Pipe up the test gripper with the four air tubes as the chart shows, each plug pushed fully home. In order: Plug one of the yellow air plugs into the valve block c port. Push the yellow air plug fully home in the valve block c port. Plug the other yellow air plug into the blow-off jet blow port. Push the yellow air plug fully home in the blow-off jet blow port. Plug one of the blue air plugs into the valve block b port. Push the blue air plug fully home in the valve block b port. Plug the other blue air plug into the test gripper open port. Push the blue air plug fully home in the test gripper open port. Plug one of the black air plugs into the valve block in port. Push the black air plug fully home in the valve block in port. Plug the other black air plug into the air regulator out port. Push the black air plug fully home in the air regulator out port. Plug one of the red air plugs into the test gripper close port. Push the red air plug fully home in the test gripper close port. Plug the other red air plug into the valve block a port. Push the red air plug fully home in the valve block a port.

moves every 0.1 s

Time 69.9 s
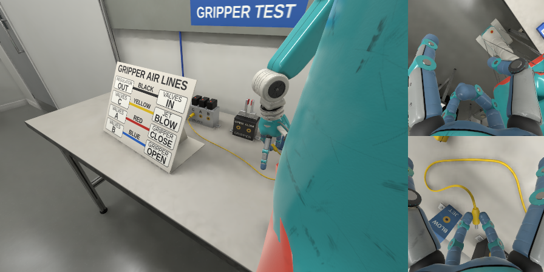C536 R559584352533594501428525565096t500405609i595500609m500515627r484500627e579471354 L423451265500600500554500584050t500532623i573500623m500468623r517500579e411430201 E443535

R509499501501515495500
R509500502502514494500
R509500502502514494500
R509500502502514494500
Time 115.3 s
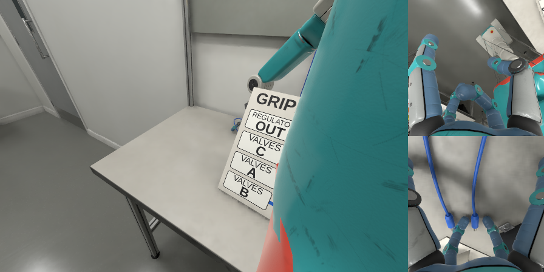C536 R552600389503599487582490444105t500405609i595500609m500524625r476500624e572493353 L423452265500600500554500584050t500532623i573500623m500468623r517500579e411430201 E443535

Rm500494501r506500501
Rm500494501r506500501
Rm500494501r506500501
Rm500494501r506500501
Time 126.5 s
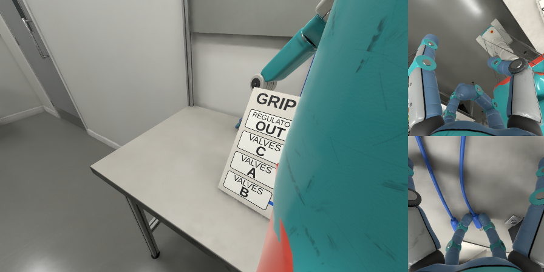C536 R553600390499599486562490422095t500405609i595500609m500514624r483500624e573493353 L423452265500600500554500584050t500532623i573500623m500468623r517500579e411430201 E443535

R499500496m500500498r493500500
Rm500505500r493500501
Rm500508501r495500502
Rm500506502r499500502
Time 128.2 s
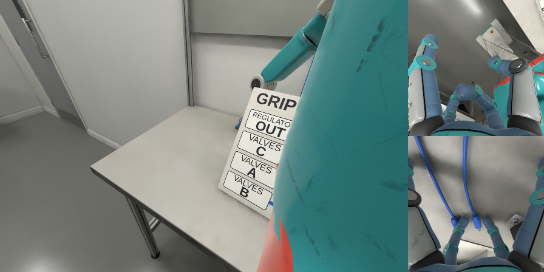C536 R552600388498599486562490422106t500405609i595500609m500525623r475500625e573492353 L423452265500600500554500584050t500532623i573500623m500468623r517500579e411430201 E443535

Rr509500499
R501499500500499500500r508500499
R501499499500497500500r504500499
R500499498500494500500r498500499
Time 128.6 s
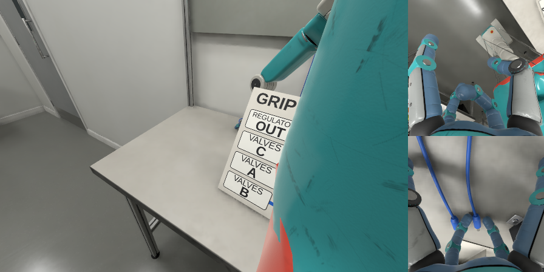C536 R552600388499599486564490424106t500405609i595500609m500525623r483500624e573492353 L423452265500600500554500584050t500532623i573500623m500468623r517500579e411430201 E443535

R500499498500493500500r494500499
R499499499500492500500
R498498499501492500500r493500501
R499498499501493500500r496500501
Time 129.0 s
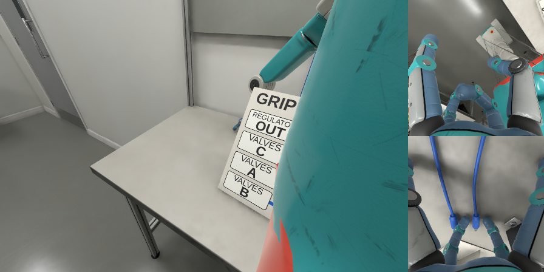C536 R552600388500599487573491432106t500405609i595500609m500525623r476500623e573492353 L423452265500600500554500584050t500532623i573500623m500468623r517500579e411430201 E443535

R500498499500496500500
hold
hold
Rm500492500r508500500
Rm500494501r506500501
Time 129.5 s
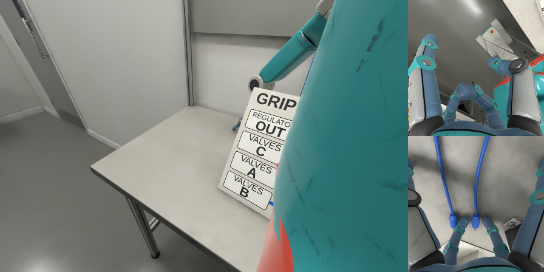C536 R552600388501599486574490434103t500405609i595500609m500522624r477500624e573492353 L423452265500600500554500584050t500532623i573500623m500468623r517500579e411430201 E443535

Rm500494501r506500501
Rm500493500r506500501
Rm500492499r506500501
Rr506500500
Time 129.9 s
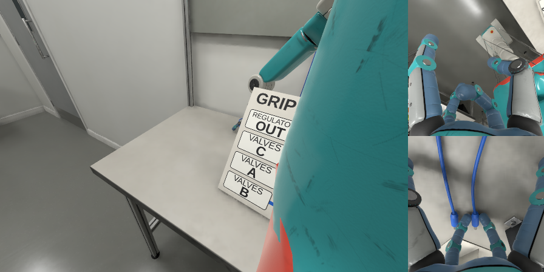C536 R552600388500599486574490434096t500405609i595500609m500515624r481500626e573492353 L423452265500600500554500584050t500532623i573500623m500468623r517500579e411430201 E443535

Rm500495499r508500499
Rm500494498r508500498
Rm500492497
Rm500491496
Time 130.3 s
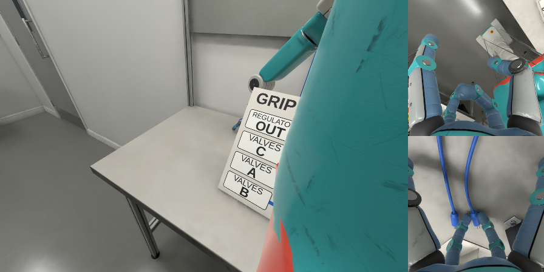C535 R552599388500599486574490434092t500405609i595500609m500511624r481500627e573492353 L423452265500600500554500584050t500532623i573500623m500468623r517500579e411430201 E443535

Rm500492496
Rm500495496
Rm500497497
Rm500500498
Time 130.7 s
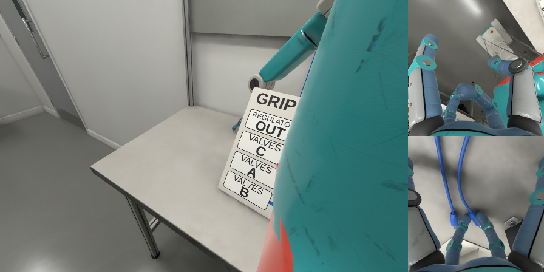C536 R552599388500599486574490434091t500405609i595500609m500510622r481500627e573491353 L423452265500600500554500584050t500532623i573500623m500468623r517500579e411430201 E443535

Rm500501500
Rm500503502
Rm500502503
hold
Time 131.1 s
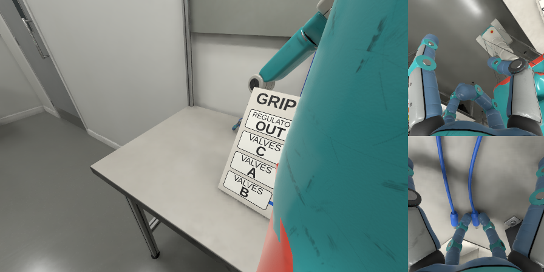C536 R552599388500599486574490434095t500405609i595500609m500514624r482500626e573491353 L423452265500600500554500584050t500532623i573500623m500468623r517500579e411430201 E443535

Rm500498501
Rm500495499
Rm500493497
Rm500492496
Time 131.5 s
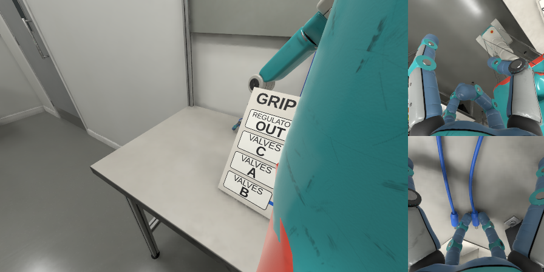C536 R552599388500599486574490434094t500405609i595500609m500513625r482500626e573492353 L423452265500600500554500584050t500532623i573500623m500468623r517500579e411430201 E443535

R502499500m500494496
R502497500
R501495499m500496497
R500492499
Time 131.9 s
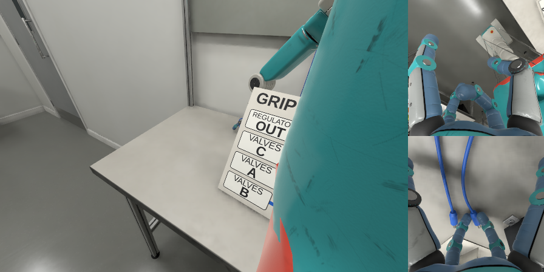C536 R552598387501599486574490434092t500405609i595500609m500511623r482500627e574490353 L423452265500600500554500584050t500532623i573500623m500468623r517500579e411430201 E443535

R500490499m500497498r508500498
R501489499m500498499
R501489500m500499499
R500490500m500499500r508500498
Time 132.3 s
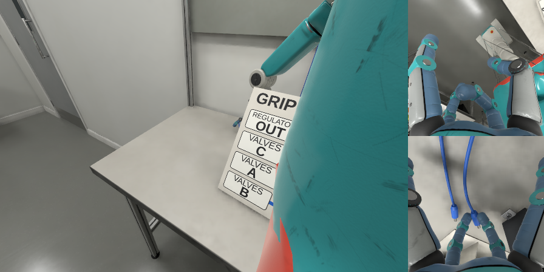C536 R552595387501599487574490434093t500405609i595500609m500512623r482500627e575487353 L423452265500600500554500584050t500532623i573500623m500468623r517500579e411430201 E443535

R500493500
hold
hold
hold
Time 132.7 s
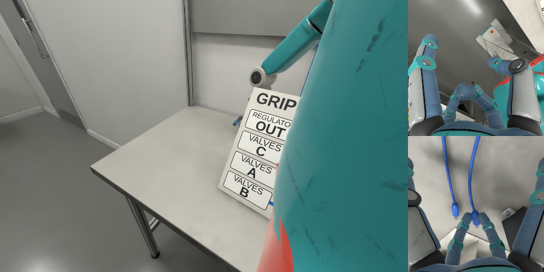C536 R552594388501599486574490434094t500405609i595500609m500513624r483500628e575486354 L423452265500600500555500584050t500532623i573500623m500468623r517500579e411430201 E443535

hold
hold
R501499499
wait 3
R499488498500497500500
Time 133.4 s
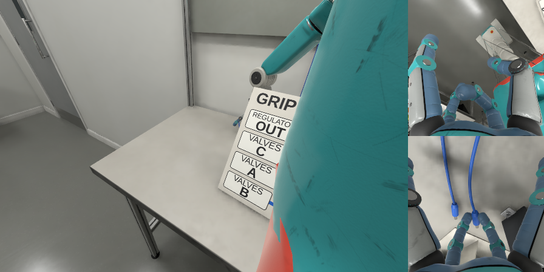C536 R552594388501599486574490434094t500405609i595500609m500513624r483500628e575486354 L423452265500600500554500584050t500532623i573500623m500468623r517500579e411430201 E443535

R498477496501494500500
R497468494501491501500
R497465492501489501500
R497466492501488500500
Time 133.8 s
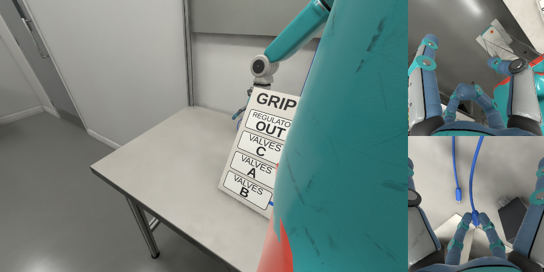C536 R551582385502599488582492443094t500405609i595500609m500513624r483500628e579475353 L423452265500600500554500584050t500532623i573500623m500468623r517500579e411430201 E443535

R497470491501487500500
R499473490500485500500
R500474489500485500500
R502476488500485501500
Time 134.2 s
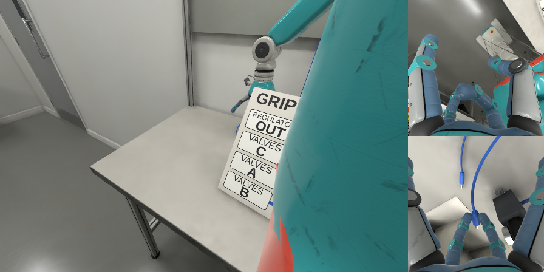C536 R550571381504599490592492462094t500405609i595500609m500513624r483500628e583464351 L423452265500600500554500584050t500532623i573500623m500468623r517500579e411430201 E443535

R504478487500485501500
R505480485501485500500
R506482485501485500500
R505487487500488500500
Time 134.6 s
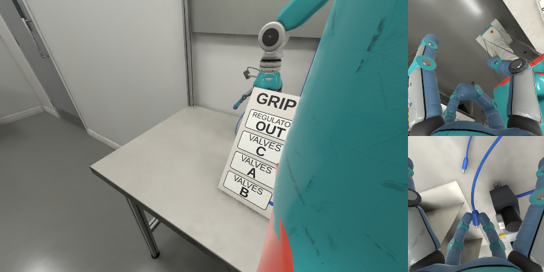C536 R552563375506600492598493484094t500405609i595500609m500513624r483500628e586455348 L423452265500600500554500584050t500532623i573500623m500468623r517500579e411430201 E443535

R504492490499492500500
R503496495499496500500
hold
R500498499
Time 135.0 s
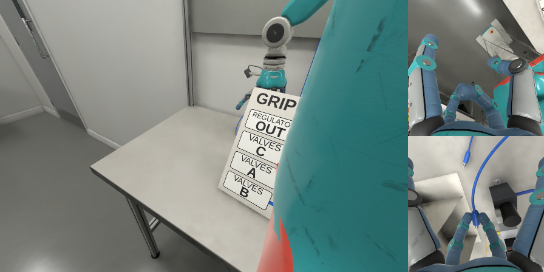C536 R553561373506599492599493492094t500405609i595500609m500513624r483500628e587453347 L423452265500600500555500584050t500532623i573500623m500468623r517500579e411430201 E443535

R500498499
hold
hold
hold
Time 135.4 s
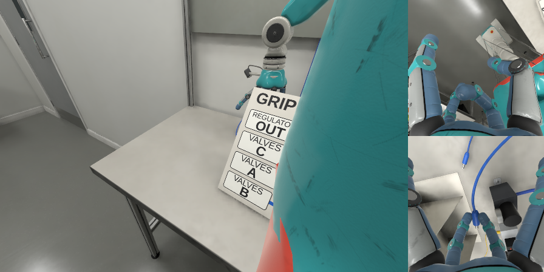C536 R553561373507599492599493491094t500405609i595500609m500513624r483500628e587453347 L423452265500600500555500584050t500532623i573500623m500468623r517500579e411430201 E443535

hold
hold
hold
hold
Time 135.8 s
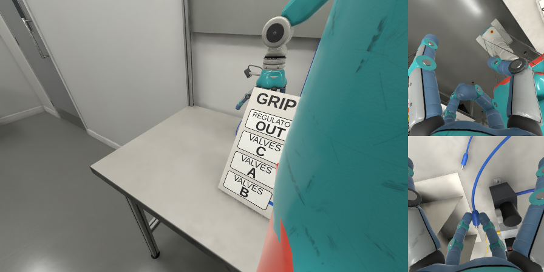C536 R553561373507599492599493491094t500405609i595500609m500513624r483500628e587453347 L423452265500600500554500584050t500532623i573500623m500468623r517500579e411430201 E443535

hold
hold
hold
hold
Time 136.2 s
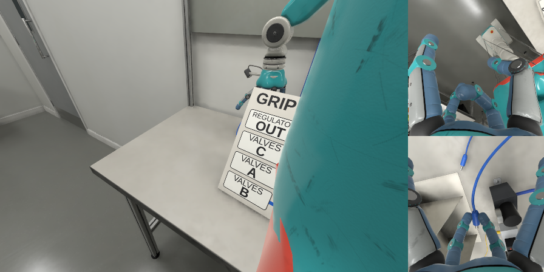C536 R553561373507599492599493491094t500405609i595500609m500513624r483500628e587453347 L423452265500600500554500584050t500532623i573500623m500468623r517500579e411430201 E443535

hold
hold
hold
hold
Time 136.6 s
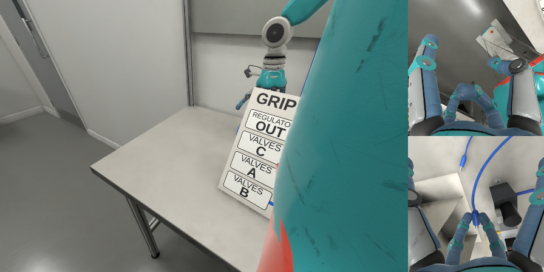C536 R553561373506599492599493491094t500405609i595500609m500513624r483500628e587453347 L423452265500600500554500584050t500532623i573500623m500468623r517500579e411430201 E443535

hold
hold
hold
hold
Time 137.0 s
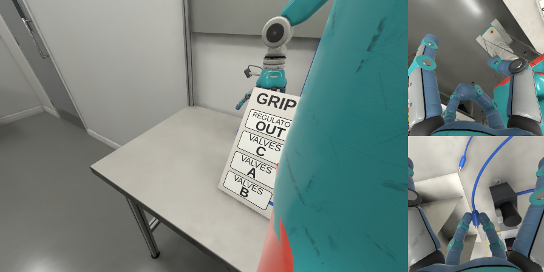C536 R553561373506599492599493491094t500405609i595500609m500513624r483500628e587453347 L423452265500600500554500584050t500532623i573500623m500468623r517500579e411430201 E443535

hold
hold
hold
hold
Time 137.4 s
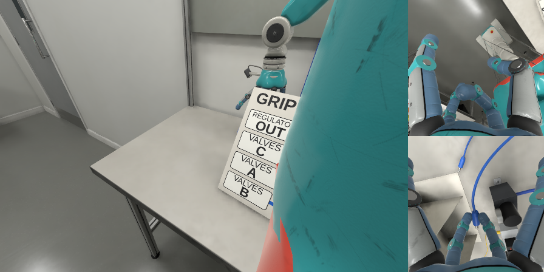C536 R553561373506599492599493491094t500405609i595500609m500513624r483500628e587453347 L423452265500600500554500584050t500532623i573500623m500468623r517500579e411430201 E443535

hold
hold
hold
hold
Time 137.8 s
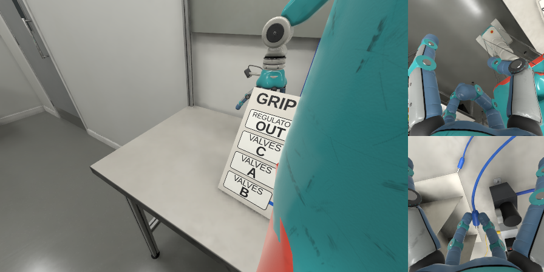C536 R553561373507599492599493491094t500405609i595500609m500513624r483500628e587453347 L423452265500600500554500584050t500532623i573500623m500468623r517500579e411430201 E443535

hold
hold
hold
hold
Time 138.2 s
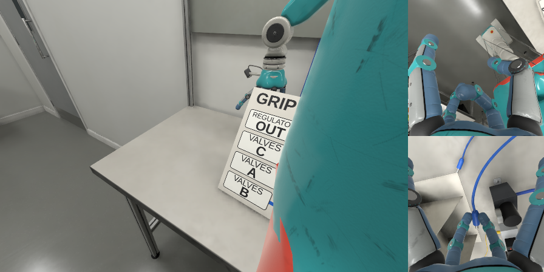C536 R553561373507599492599493491094t500405609i595500609m500513624r483500628e587453347 L423452265500600500554500584050t500532623i573500623m500468623r517500579e411430201 E443535

hold
hold
hold
hold
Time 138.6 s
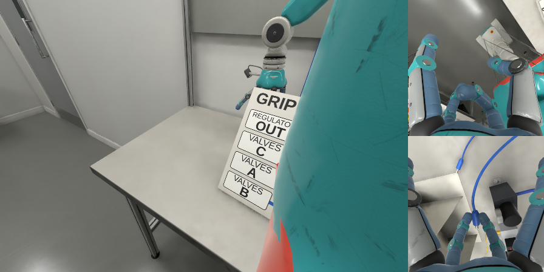C536 R553561373507599492599493491094t500405609i595500609m500513624r483500628e587453347 L423452265500600500554500584050t500532623i573500623m500468623r517500579e411430201 E443535

hold
hold
hold
B494500500
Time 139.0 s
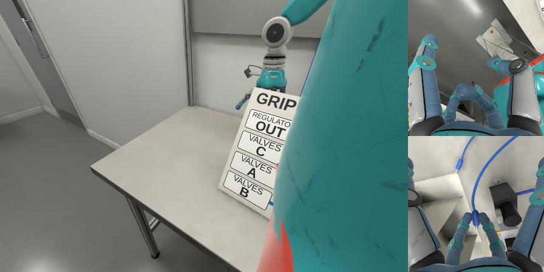C536 R553561373507599492599493491094t500405609i595500609m500513624r483500628e587453347 L423452265500600500554500584050t500532623i573500623m500468623r517500579e411430201 E443535

B483500500
R503498498501500501500 B472500500
B462500500
B453500500
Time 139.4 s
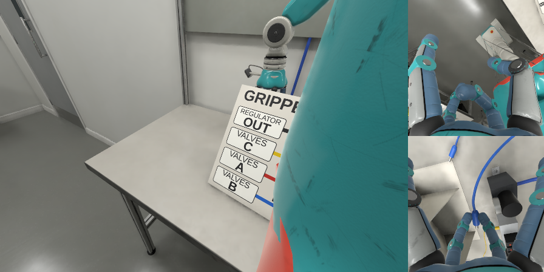C536 R553561373506600492599493491094t500405609i595500609m500513624r483500628e587452346 L423452265500600500555500584050t500532623i573500623m500468623r517500579e411430201 E443535

B445500500
B439500500
B436500500
B434500500
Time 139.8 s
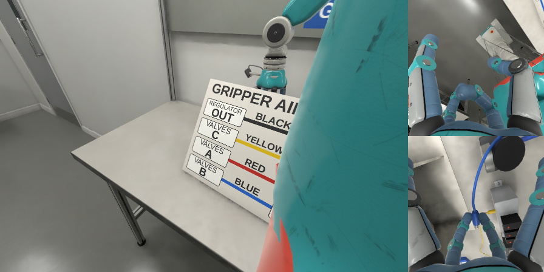C536 R553561373506600493599493491094t500405609i595500609m500513624r483500628e587453347 L423452265500600500554500584050t500532623i573500623m500468623r517500579e411430201 E443535

B435500500
B439500500
B446500500
B454500500
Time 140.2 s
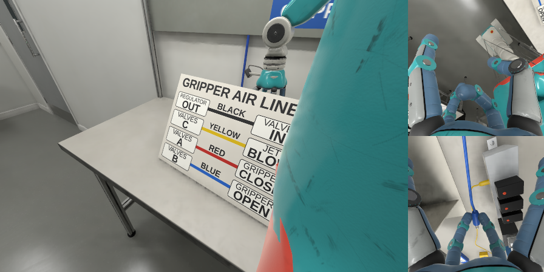C535 R553561373506600493599494491094t500405609i595500609m500513624r483500628e586453347 L423452265500600500554500584050t500532623i573500623m500468623r517500579e410430201 E443535

B463500500
B474500500
B487500500
hold
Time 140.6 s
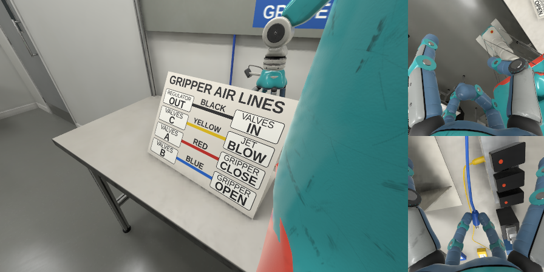C535 R552561373506600493599494491094t500405609i595500609m500513624r483500628e586453347 L423451265500600500554500584050t500532623i573500623m500468623r517500579e410430202 E443535

hold
hold
hold
L503498498 B500500500
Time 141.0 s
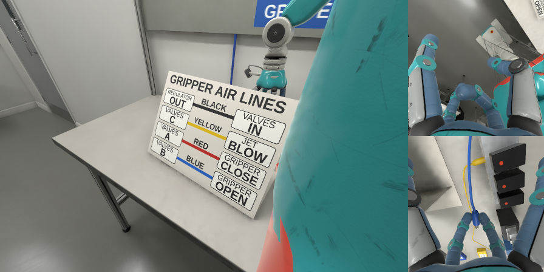C536 R553561373506600493599493491094t500405609i595500609m500513624r483500628e587453347 L423452265500600500554500584050t500532623i573500623m500468623r517500579e411430201 E443535

hold
R500499500
hold
hold
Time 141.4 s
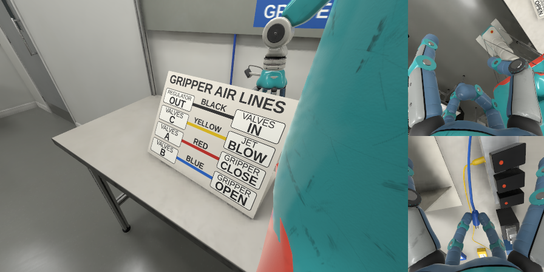C536 R553561373506600493599493491094t500405609i595500609m500513624r483500628e587453347 L423452265500600500554500584050t500532623i573500623m500468623r517500579e411430201 E443535

hold
R502498499500496500500
R502499499500491500500
R503499499500488501500
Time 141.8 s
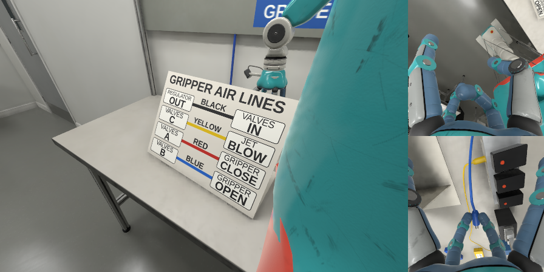C536 R553561373506600493600493498094t500405609i595500609m500513624r483500628e587453347 L423452265500600500554500584050t500532623i573500623m500468623r517500579e411430201 E443535

R503499498500486501500
R504499497501484500500
R505500498501484500500
R505500498500484501500
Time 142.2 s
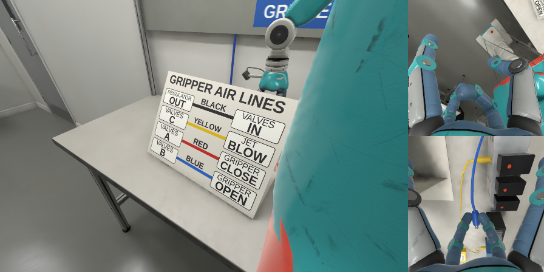C536 R555562372507600495598494520094t500405609i595500609m500513624r483500628e587452346 L423452265500600500554500584050t500532623i573500623m500468623r517500579e411430201 E443535

R504500498500484501500
R504500498500484500500
R504500498500484500500
R504500498500484501500
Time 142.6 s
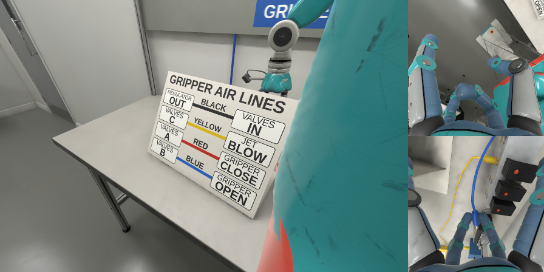C536 R556562371507600497590495543094t500405609i595500609m500513624r483500628e587451346 L423452265500600500554500584050t500532623i573500623m500468623r517500579e411430201 E443535

R504501498501484501500
R504501498501484500500
R503501498500485500500
R503501499500485501500
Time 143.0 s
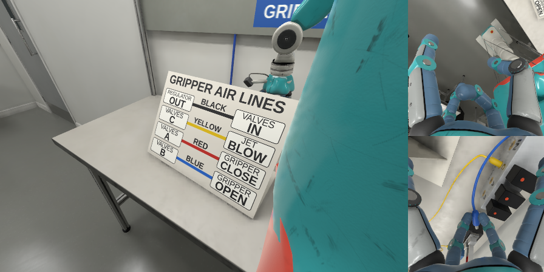C536 R557563371507600499577495563094t500405609i595500609m500513624r483500628e588451346 L423452265500600500554500584050t500532623i573500623m500468623r517500579e411430201 E443535

R504501498500484501500
R504501498501484501500
R503502497502484501500
R501503495502484501500
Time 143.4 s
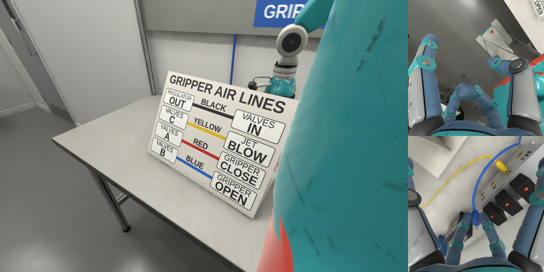C536 R559565370505600502560495580094t500405609i595500609m500513624r483500628e588451345 L423452265500600500554500584050t500532623i573500623m500468623r517500579e411430201 E443535

R501504492502485500500
R500504492503485501500
R500505492503484501500
R500505492502484501500
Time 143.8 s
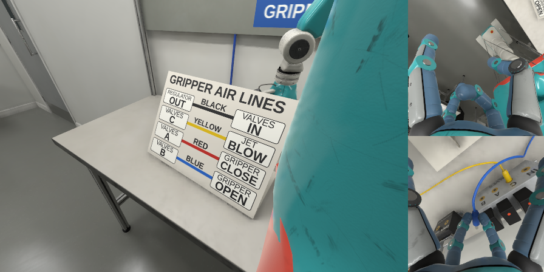C536 R559567367504600507539492592094t500405609i595500609m500513624r483500627e588451345 L423452265500600500554500584050t500532623i573500623m500468623r517500579e411430201 E443535

R500507491502485501500
R500508492502485501500
R500509493502484501500
R500511495503484501500
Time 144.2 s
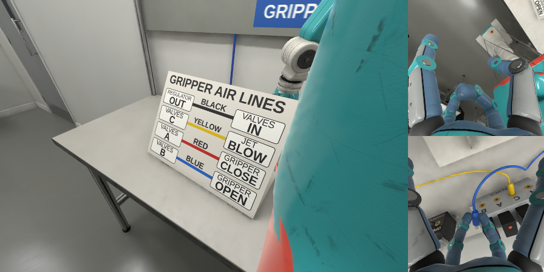C536 R558571364500599510516490598094t500405609i595500609m500513624r483500627e589453346 L423452265500600500554500584050t500532623i573500623m500468623r517500579e411430201 E443535

R500513497503485501500
R500522499502485501500
R499529500502486501500
R500528500502489500500
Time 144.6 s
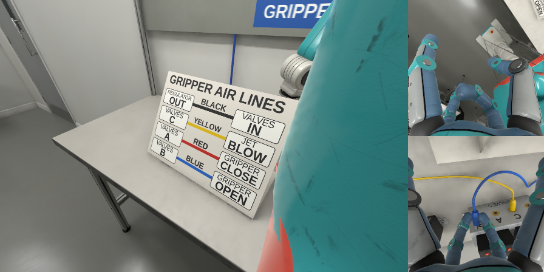C536 R558581363496599514494486599094t500405609i595500609m500513624r483500627e588462348 L423452265500600500554500584050t500532623i573500623m500468623r517500579e411430201 E443535

R500520501501493500500
R500509500501496500500
hold
R501499499
